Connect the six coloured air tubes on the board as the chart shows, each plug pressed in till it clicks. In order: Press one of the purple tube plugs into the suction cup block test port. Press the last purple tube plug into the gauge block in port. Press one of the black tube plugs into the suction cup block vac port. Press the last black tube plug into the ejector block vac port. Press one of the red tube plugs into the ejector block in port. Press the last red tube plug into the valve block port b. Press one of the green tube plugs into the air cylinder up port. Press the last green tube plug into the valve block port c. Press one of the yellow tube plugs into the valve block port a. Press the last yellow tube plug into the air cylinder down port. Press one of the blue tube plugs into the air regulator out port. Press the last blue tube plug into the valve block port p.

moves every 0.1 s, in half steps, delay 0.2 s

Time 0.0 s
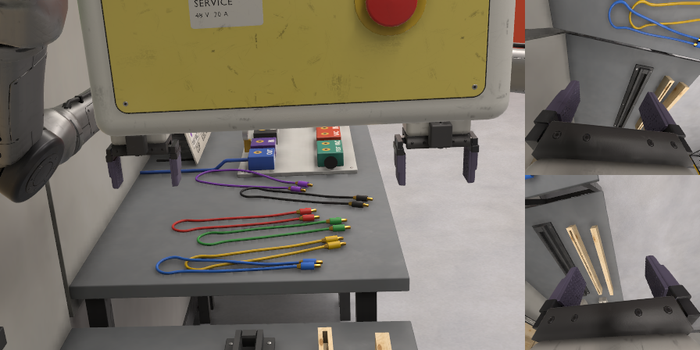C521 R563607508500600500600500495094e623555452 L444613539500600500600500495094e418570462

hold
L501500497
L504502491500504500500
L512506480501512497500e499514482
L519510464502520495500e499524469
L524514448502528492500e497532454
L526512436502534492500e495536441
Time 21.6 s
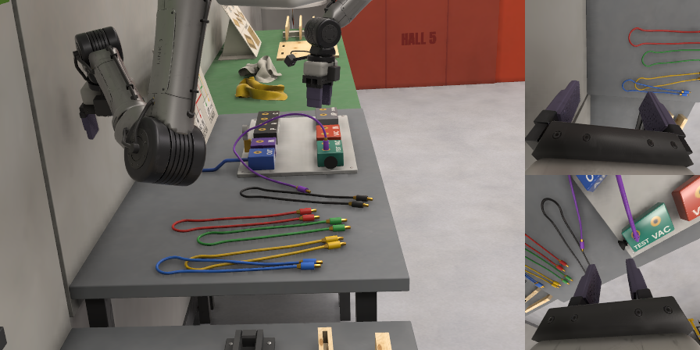C521 R529622686495599490552511584042e593524712 L424603585502597524599501486094e458588507

R446524454468514458500
R448534460470514457500
R455542463470514457500
R460550465470514457500
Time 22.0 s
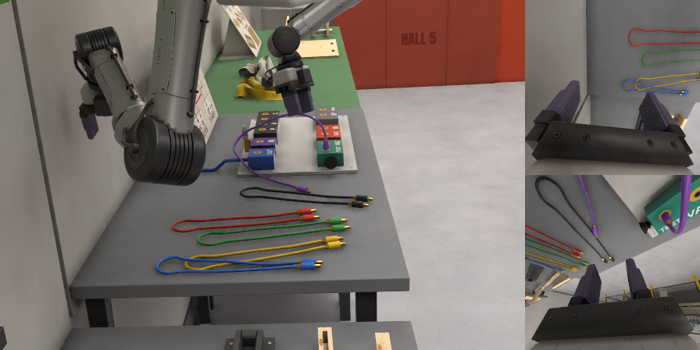C521 R516626676525590465565511575042e570542715 L423603586502597524599501486094e458588507

R468558470470514457500
R473566476471512459500
R481574481475512463500
R488582486482510471500
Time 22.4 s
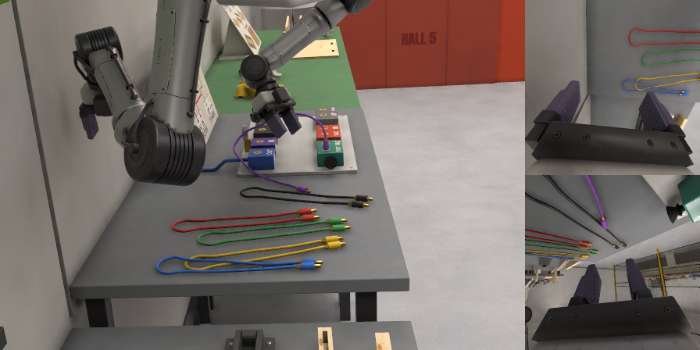C521 R509638670546569444575505566042e552557709 L423603585502597524599501486094e458588507

R493578492488506482500
R498562496493504490500
R500540500
R501520502
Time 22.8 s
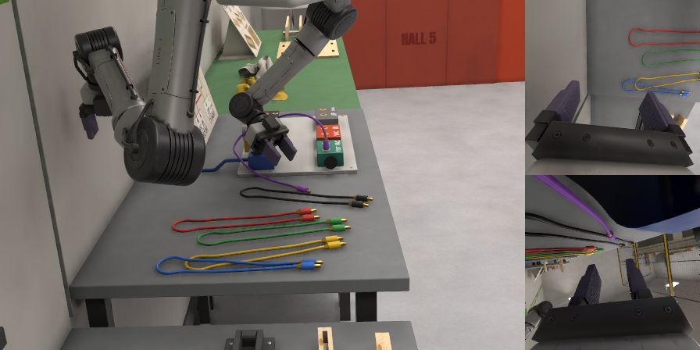C521 R507653667552554434578500562042e539569698 L423603585502597524599501486094e458588507

hold
hold
hold
R508502493502498499482
R514506483
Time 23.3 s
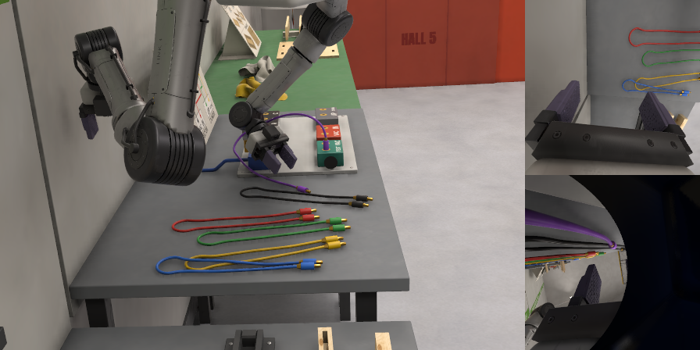C521 R507656667552554434579500562042e538570697 L423603585502597524599501486094e459588507

R525512470500498500500
R532516462501496502500
R534516459e516506496
R532518462500496500500
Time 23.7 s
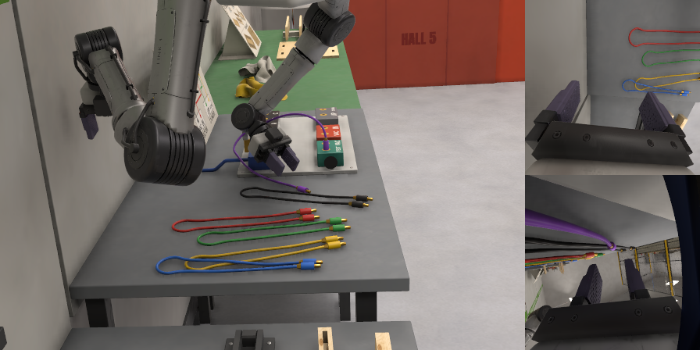C521 R511657663553555435578500563029e541571696 L423603585502597524599501486094e459588507

R521518475
R512520484500498500500
R504522495
R500522500
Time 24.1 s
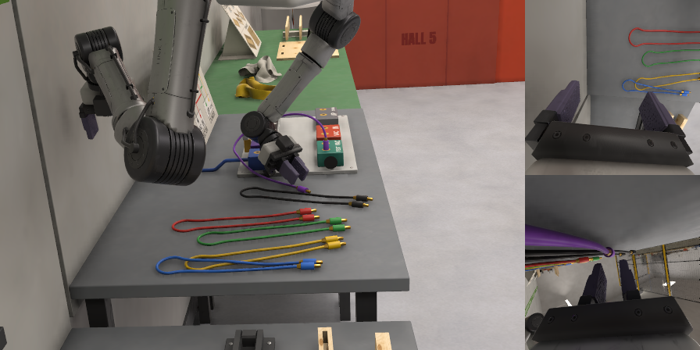C521 R516661657554555437576500565024e543573694 L423603585502597524599501486094e459588507

R498518501
R499512498
R500510500501500502477
R500510500503500501500
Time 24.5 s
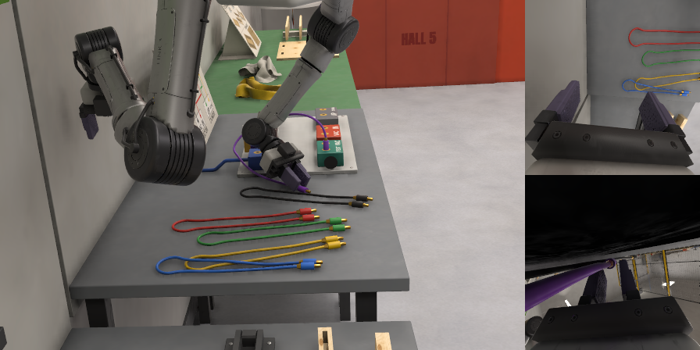C521 R516664656555555437576500565023e541574692 L424603586502597524599501486094e459588507

hold
hold
hold
hold
